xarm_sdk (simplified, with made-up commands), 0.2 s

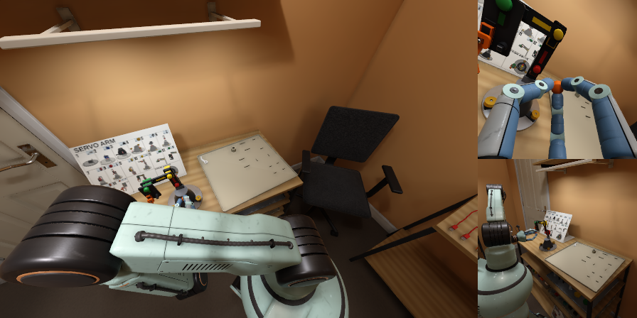R 369 77 995, 85 -52 2, -52 -85 8, 13, tips 0 -14 146, 13 7 147, -13 8 146. Base. Head -48 48. Camera 23 151 1553, 45 -50 -74, -74 -67 0
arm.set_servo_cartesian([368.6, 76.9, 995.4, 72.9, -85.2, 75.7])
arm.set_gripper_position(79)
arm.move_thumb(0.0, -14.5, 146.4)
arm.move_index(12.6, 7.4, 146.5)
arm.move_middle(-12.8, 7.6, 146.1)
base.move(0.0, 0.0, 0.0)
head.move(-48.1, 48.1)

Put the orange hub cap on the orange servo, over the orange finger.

arm.set_servo_cartesian([374.2, 105.3, 993.5, 80.6, -79.9, 73.1])
arm.set_gripper_position(2)
arm.move_thumb(0.0, -9.1, 144.2)
arm.move_index(4.3, 2.9, 142.4)
arm.move_middle(-4.0, 2.9, 141.4)
base.move(-0.1, -0.1, 0.0)
